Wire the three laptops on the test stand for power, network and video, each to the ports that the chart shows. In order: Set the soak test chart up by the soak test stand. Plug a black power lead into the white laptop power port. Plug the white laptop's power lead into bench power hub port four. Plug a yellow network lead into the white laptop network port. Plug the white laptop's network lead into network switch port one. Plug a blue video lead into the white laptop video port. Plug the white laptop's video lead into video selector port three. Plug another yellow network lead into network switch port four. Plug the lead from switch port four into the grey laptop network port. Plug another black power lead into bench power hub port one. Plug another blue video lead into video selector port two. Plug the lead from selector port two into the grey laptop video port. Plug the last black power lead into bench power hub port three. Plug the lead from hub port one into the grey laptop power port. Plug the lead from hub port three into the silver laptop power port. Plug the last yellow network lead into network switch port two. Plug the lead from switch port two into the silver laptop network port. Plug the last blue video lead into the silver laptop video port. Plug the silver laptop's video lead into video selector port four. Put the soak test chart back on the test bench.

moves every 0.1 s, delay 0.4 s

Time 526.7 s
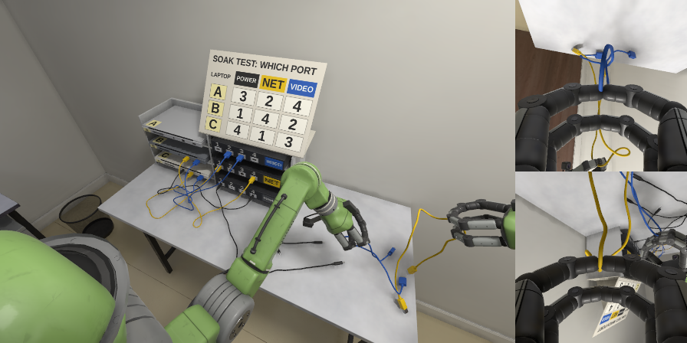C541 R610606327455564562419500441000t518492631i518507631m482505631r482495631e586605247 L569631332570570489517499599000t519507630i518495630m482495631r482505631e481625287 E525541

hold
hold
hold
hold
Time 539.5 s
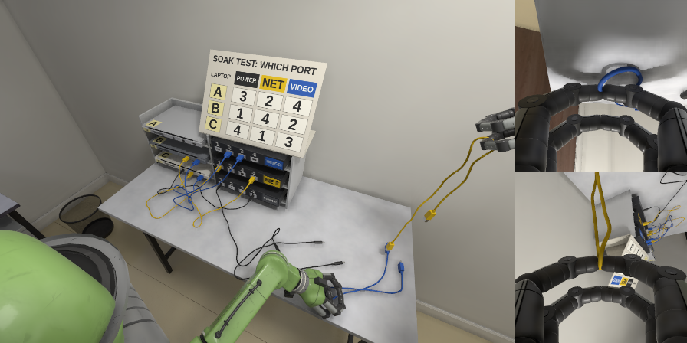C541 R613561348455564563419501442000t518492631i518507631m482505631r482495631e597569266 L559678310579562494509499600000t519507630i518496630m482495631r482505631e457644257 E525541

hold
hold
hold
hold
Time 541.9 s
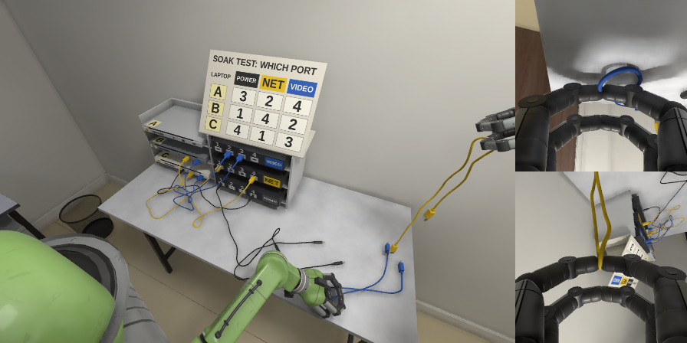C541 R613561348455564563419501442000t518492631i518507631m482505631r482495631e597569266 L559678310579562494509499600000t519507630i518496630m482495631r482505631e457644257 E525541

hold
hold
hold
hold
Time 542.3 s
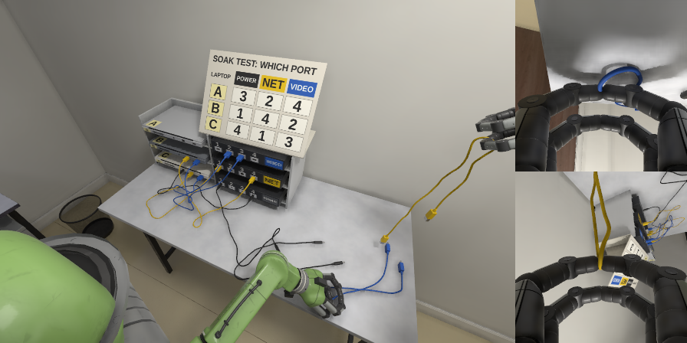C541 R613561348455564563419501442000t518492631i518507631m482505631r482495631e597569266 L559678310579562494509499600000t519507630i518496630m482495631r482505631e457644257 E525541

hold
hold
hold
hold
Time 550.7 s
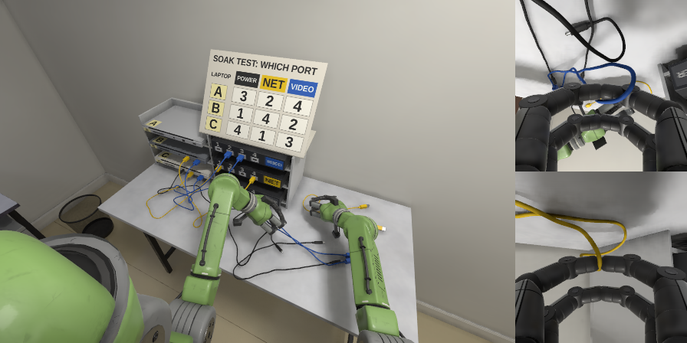C541 R558670394477549584404501473000t518492631i518507631m482505631r482495631e558632265 L518653362562576518474499597000t519504631i518495632m482495632r482505632e464634280 E525541

R495506501
R497502500
hold
hold
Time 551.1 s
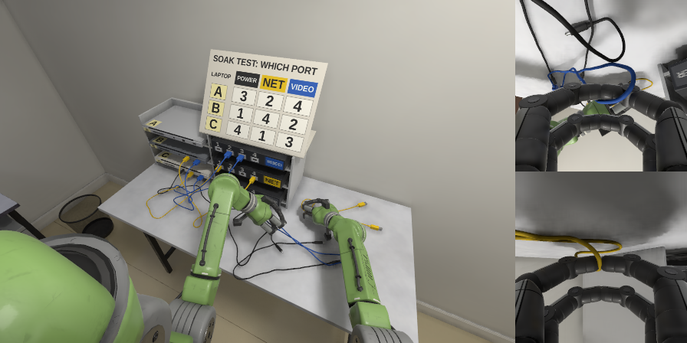C541 R553677396477550584404501473000t518492631i518507631m482505631r482495631e556632268 L518653362562576518474499597000t519504631i518495632m482495632r482505632e464634280 E525541

hold
Rt500510493i500483489m500485489r500516489
Rt500496501i500501500m500502500r500498500
Rt500478507i500523507m500525507r500476507
Rt500471507i500532507m500533507r500468507
Rt500476505i500528506
Rt500489501
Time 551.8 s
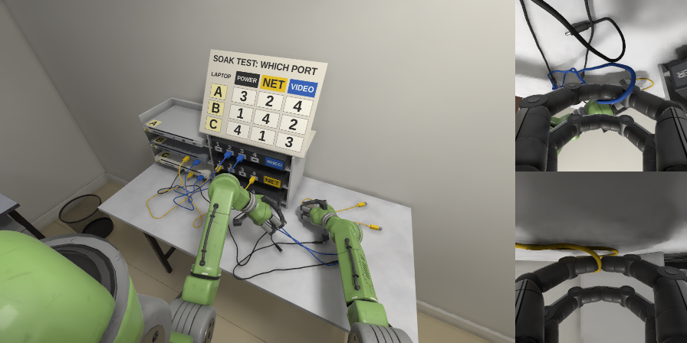C541 R552678397477549584404501473000t519492631i518506631m482505631r482495631e556631269 L518653362562576518474499597000t519504631i518495632m482495632r482505632e464634280 E525541

Ri500505500
Ri500501500
Rr500499500
hold
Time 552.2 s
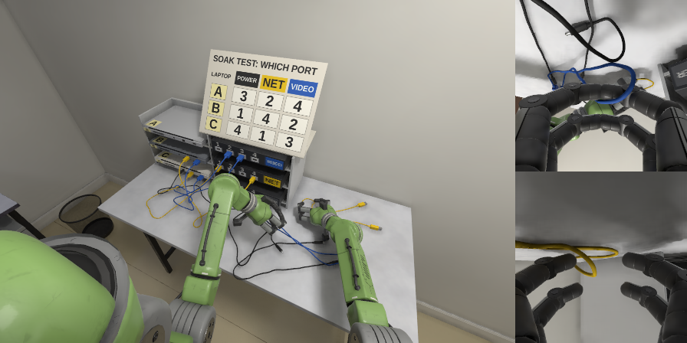C541 R552678397477549584404501473053t519465638i518533638m482533638r482467639e556631269 L518653362562576518474499597000t519504631i518495632m482495632r482505632e464634280 E525541

hold
hold
R501496498
R501492498499500500500
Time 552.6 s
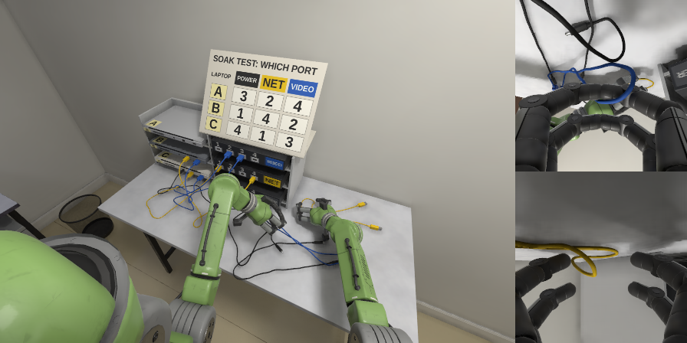C541 R552678397477549584404501473060t519462639i518538639m482538638r482463639e556631269 L518653362562576518474499597000t519504631i518495632m482495632r482505632e464634280 E525541

R502484496498500499500
R504474492496500499500
R506468489495500499500
R509467488495500499500
R511468489496500499500
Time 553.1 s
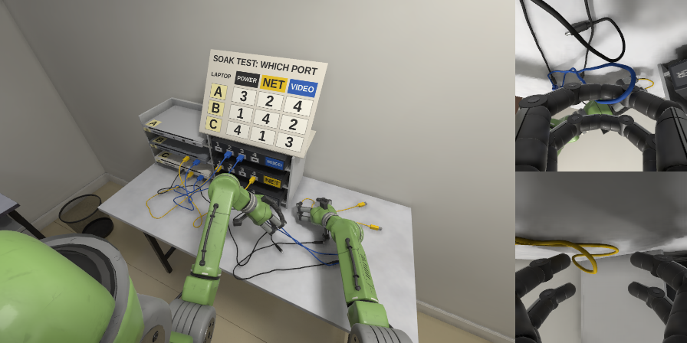C541 R552677396477550583404501473061t519462638i518538639m482538638r482462639e556631268 L518653362562576518474499597000t519504631i518495632m482495632r482505632e464634280 E525541

R513468490
R511473491498500499500
R508481493
R505489496
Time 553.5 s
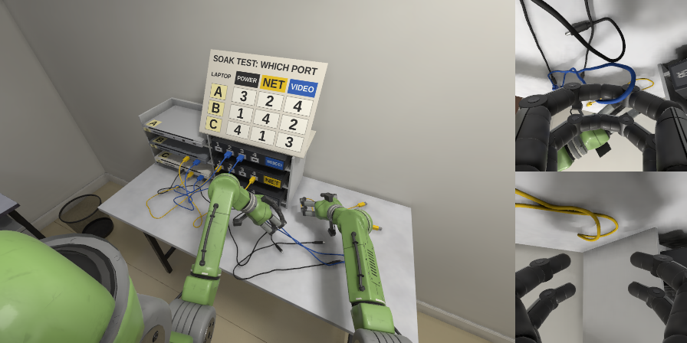C541 R554665392478556580404501473061t519462638i518538639m482538638r482462639e556631266 L518653362562576518474499597000t519504631i518495632m482495632r482505632e464634280 E525541

hold
hold
hold
hold
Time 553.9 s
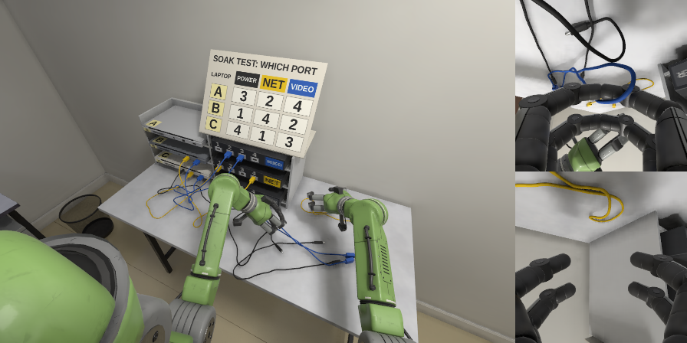C541 R559654389479558579404501473061t519462638i518538639m482538638r482462639e558629265 L518653362562576518474499597000t519504631i518495632m482495632r482505632e464634280 E525541

R503495496500501500500t500505496i500494493m500494493r500505493
R508491492499502500500t500512492i500489492m500488493r500511492
R516486487499505500500t500511493i500489494m500488494r500511494
R522480482498507500500i500491498m500491498r500509498
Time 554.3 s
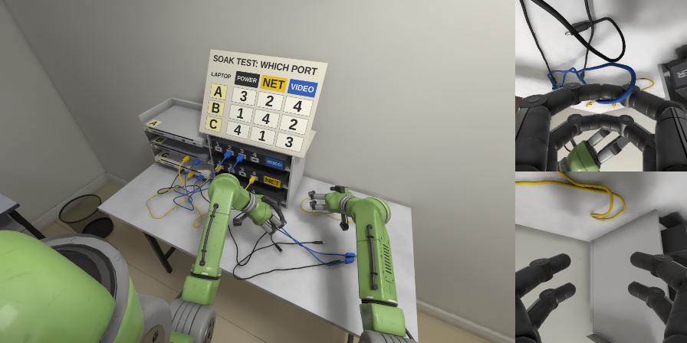C541 R559653389479558579404501473061t519462638i518538639m482538638r482462639e558629265 L518653362562576518474499597000t519504631i518495632m482495632r482505632e464634280 E525541

R526475477498509500500t500503499i500495499
R528472474498509500500t500502500 L501498498
R529472475498509500500t500503500 L504494497
R530473476497510500500 L509487495
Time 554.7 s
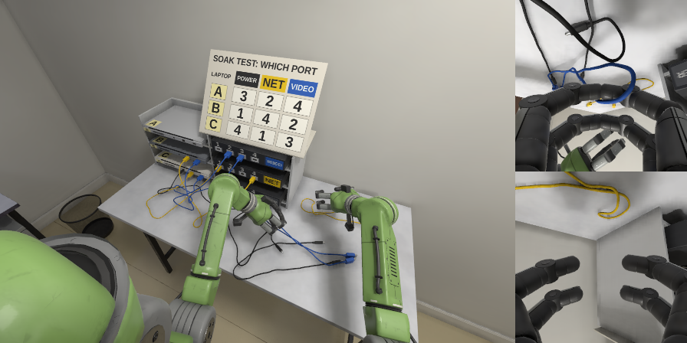C541 R564649385483559579402501478038t519473631i518527631m482526631r482473631e558629263 L518653362562576518474499597000t519504631i518495632m482495632r482505632e464634280 E525541

R529473476497510500500 L516477492
R528472476497510500500 L523470490
R529472475497510500500 L527464488
R529473475497510500500 L528461488
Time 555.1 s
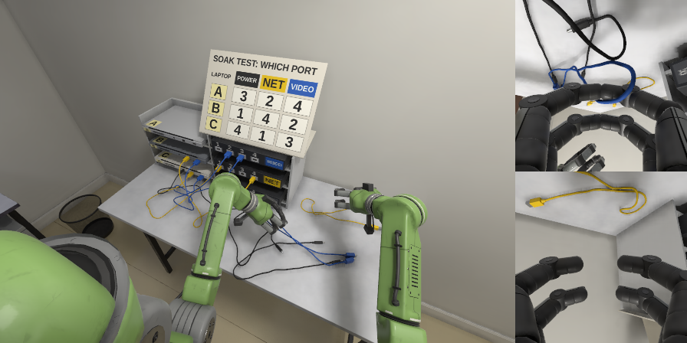C541 R575639376492561579401500490032t519476631i518524631m482523631r482477631e560629258 L519652362562576518474499597000t519504631i518495632m482495632r482505632e464634280 E525541

R529475474497510500500 L529460488
R529479472497511500500 L529461488499500500500
R528485469497512500500 L530463489
R528490467497513500500 L531463490
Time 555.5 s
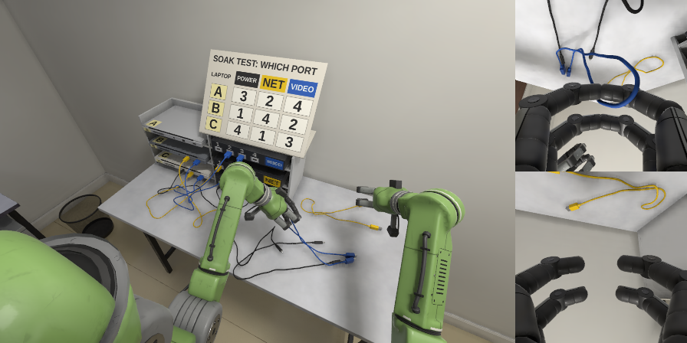C541 R589626365505564576400500506031t519477630i518524631m482523631r482477631e562626255 L529638357562576518474499596000t519504631i518495632m482495632r482505632e467630282 E525541

R528493465497514501500 L532464490
R527494464497514501500 L534465491
R526494462497514501500 L535467492
R526494461497515501500 L536467491
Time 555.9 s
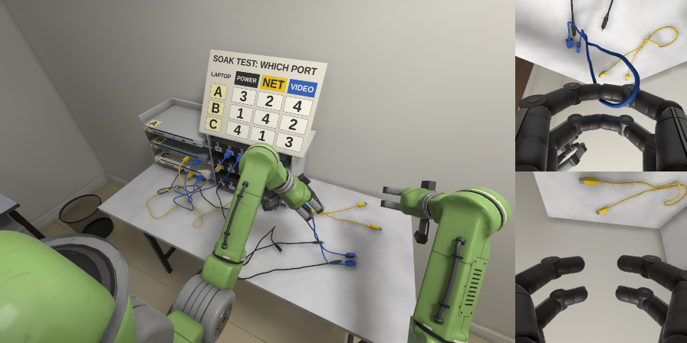C541 R600619354515567573402500520031t519477630i518524631m482523631r482477631e565623253 L540624353562577517473499596000t519504631i518495632m482495632r482505632e473622286 E525541

R526494461497515501500 L535467491
R526493461497515502500 L535468491
R527494461497514502500 L536470492
R527494462497514501500 L537473492
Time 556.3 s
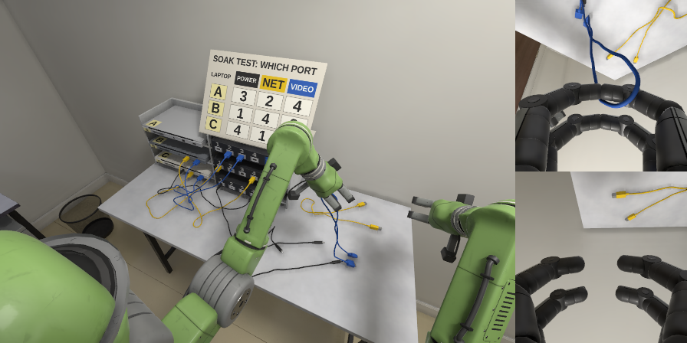C541 R612617339528570566408500540031t519477630i518524631m482523631r482477631e565623247 L555610350562577517474500596000t519504631i518495632m482495632r482505632e482613292 E525541

R527495462497515502500 L540477494
R527494462497515502500 L543481496
R527495461497514502500 L545485497
R526495461497514502500e509496496 L545487498
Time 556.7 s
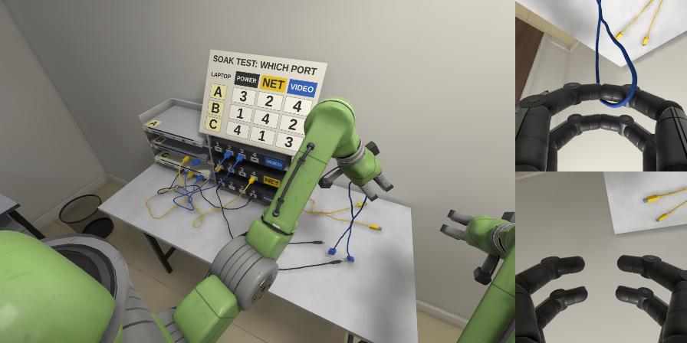C541 R625614320541573555420500560031t519477630i518524631m482523631r482477631e566621242 L573595346562577517474500597000t519504631i518495632m482495632r482505632e493602295 E525541

R524494463498514502500 L544488498
R521494467498513501500 L540490498
R515496475498509501500 L530493498
R509497484499506501500 L518495499
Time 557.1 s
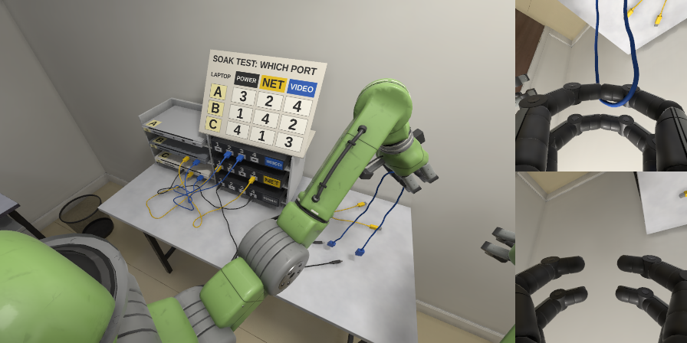C541 R637612303549576543434500576031t519477630i518524631m482523631r482477631e568618239 L592588345561577517474500597000t519504631i518495632m482495632r482505632e505592298 E525541

R503497492 L507497500
L500499501
hold
R499499500 L498500500
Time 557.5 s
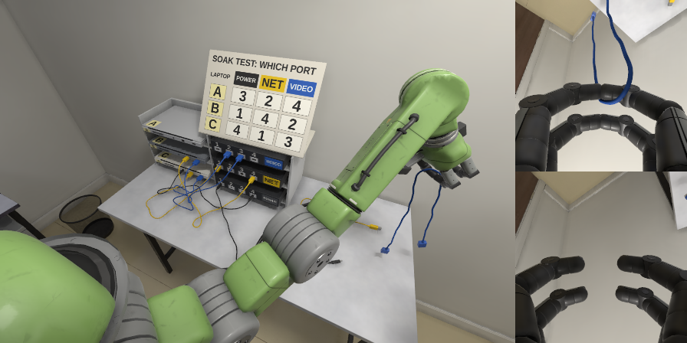C541 R646611291553578533447500585031t519477630i518524631m482523631r482477631e571616237 L607584344561577517474500597000t519504631i518495632m482495632r482505632e515583299 E525541

hold
hold
hold
hold
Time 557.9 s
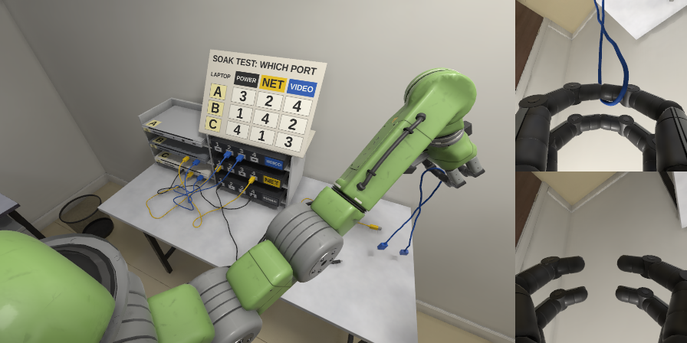C541 R646610290553579532449500586031t519477630i518524631m482523631r482477631e572616237 L609584344562577517474500596000t519504631i518495632m482495632r482505632e517582298 E525541

L497499500
hold
hold
hold
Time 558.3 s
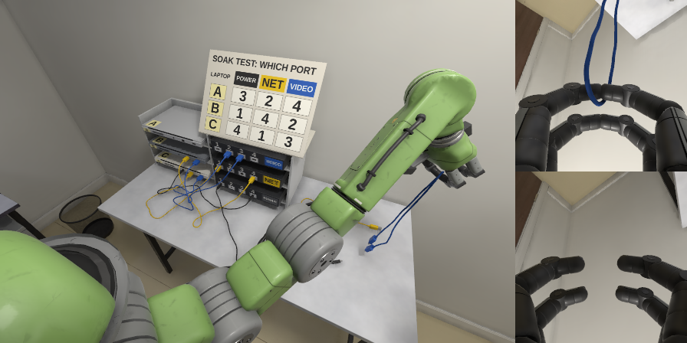C541 R647610290553579532449500586031t519477630i518524631m482523631r482477631e572616237 L609584344562577517474500596000t519504631i518495632m482495632r482505632e517582298 E525541

hold
hold
L498499499
hold
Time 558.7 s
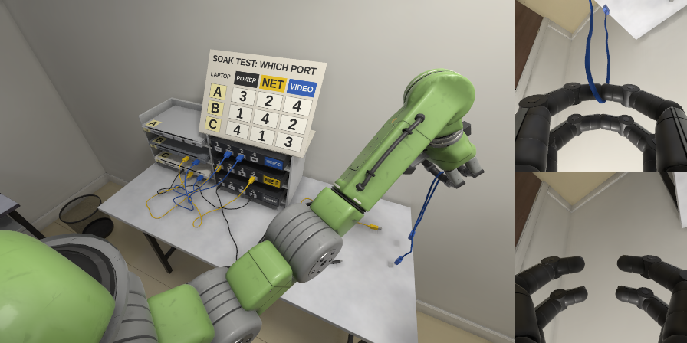C541 R647610290553579532449500586031t519477630i518524631m482523631r482477631e572616237 L608584344562577517474500596000t519504631i518495632m482495632r482505632e517582298 E525541

hold
hold
hold
hold
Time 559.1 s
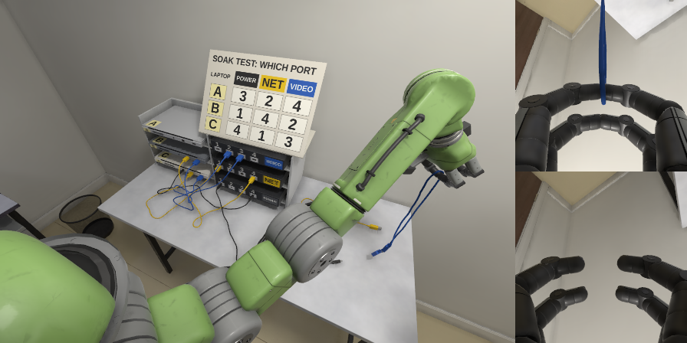C541 R647610290553579532449500586031t519477630i518524631m482523631r482477631e572616237 L608584344562577517474500596000t519504631i518495632m482495632r482505632e517582298 E525541

hold
hold
hold
hold
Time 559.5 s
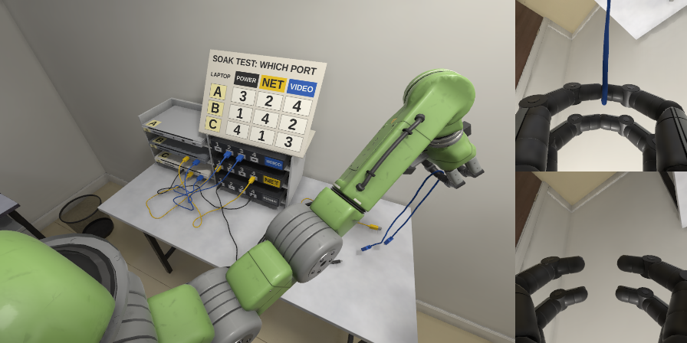C541 R647610290553579532449500586031t519477630i518524631m482523631r482477631e572616237 L608584344562577517474500596000t519504631i518495632m482495632r482505632e517582298 E525541

hold
hold
hold
hold
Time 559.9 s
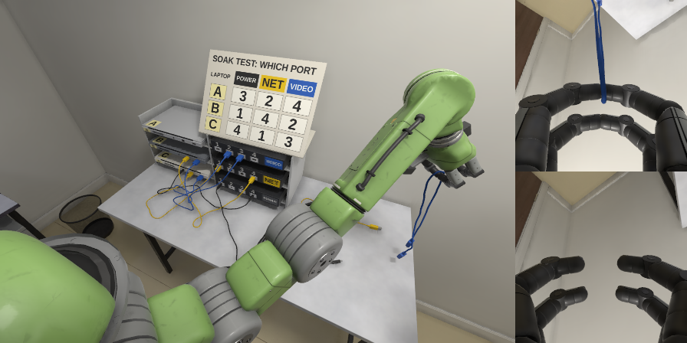C541 R647610290553579532449500586031t519477630i518524631m482523631r482477631e572616237 L608584344562577517474500596000t519504631i518495632m482495632r482505632e517582298 E525541

hold
hold
hold
hold
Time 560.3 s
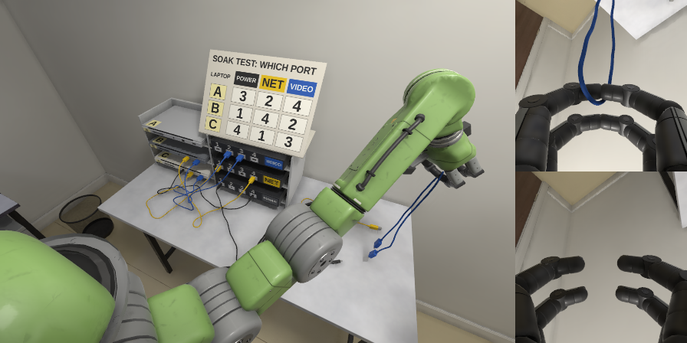C541 R647610290553579532449500586031t519477630i518524631m482523631r482477631e572616237 L608584344562577517474500596000t519504631i518495632m482495632r482505632e517582298 E525541

hold
hold
hold
hold
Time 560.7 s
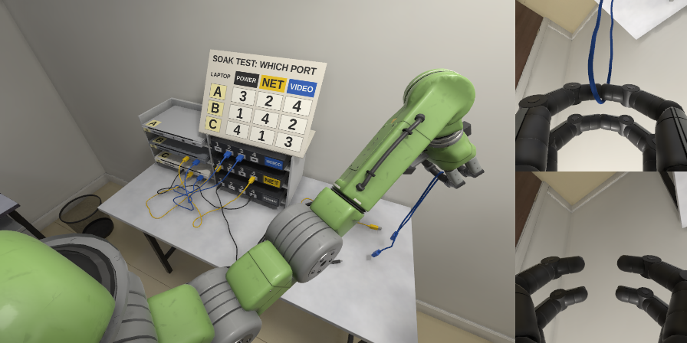C541 R647610290553579532449500586031t519477630i518524631m482523631r482477631e572616237 L608584344562577517474500596000t519504631i518495632m482495632r482505632e517582298 E525541

hold
hold
hold
hold
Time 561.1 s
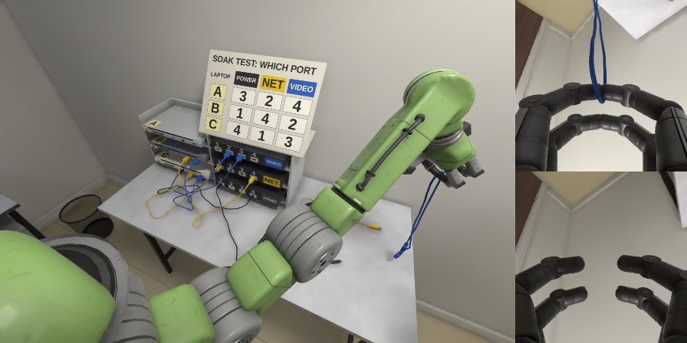C541 R647610290553579532449500586031t519477630i518524631m482523631r482477631e572616237 L608584344562577517474500596000t519504631i518495632m482495632r482505632e517582298 E525541

hold
hold
hold
hold
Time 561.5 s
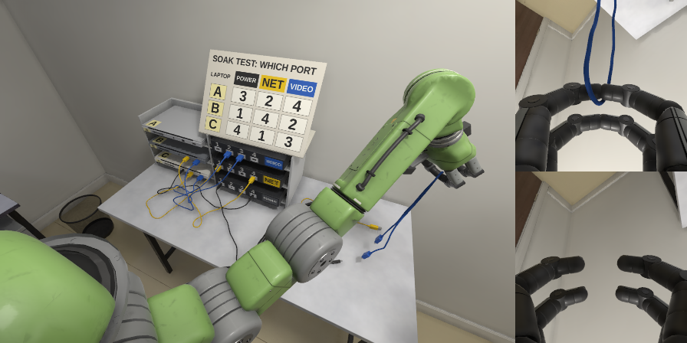C541 R647610290553579532449500586031t519477630i518524631m482523631r482477631e572616237 L608584344562577517474500596000t519504631i518495632m482495632r482505632e517582298 E525541

hold
hold
hold
hold
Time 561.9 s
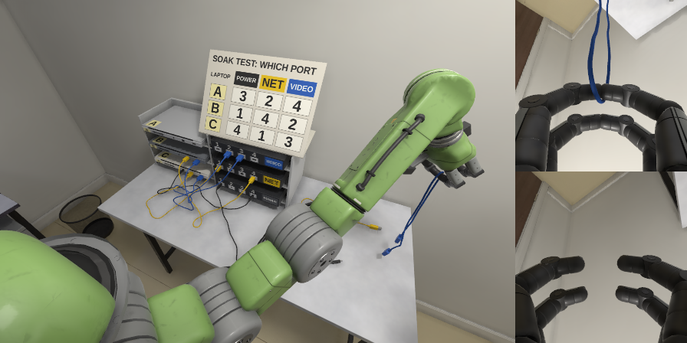C541 R647610290553579532449500586031t519477630i518524631m482523631r482477631e572616237 L608584344562577517474500596000t519504631i518495632m482495632r482505632e517582298 E525541

hold
hold
hold
hold
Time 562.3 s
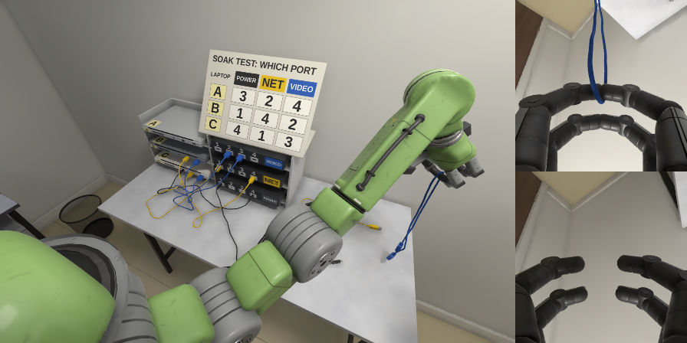C541 R647610290553579532449500586031t519477630i518524631m482523631r482477631e572616237 L608584344562577517474500596000t519504631i518495632m482495632r482505632e517582298 E525541

hold
hold
hold
hold
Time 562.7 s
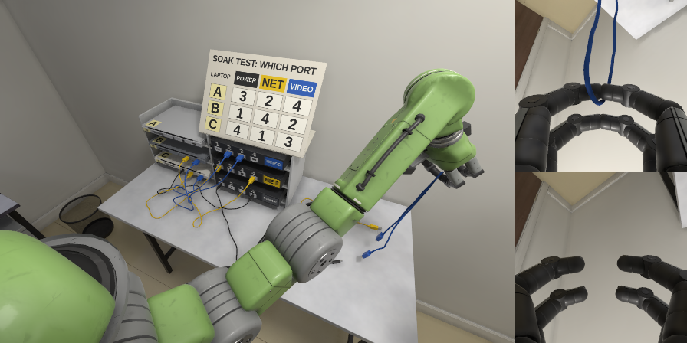C541 R647610290553579532449500586031t519477630i518524631m482523631r482477631e572616237 L608584344562577517474500596000t519504631i518495632m482495632r482505632e517582298 E525541

hold
hold
hold
hold
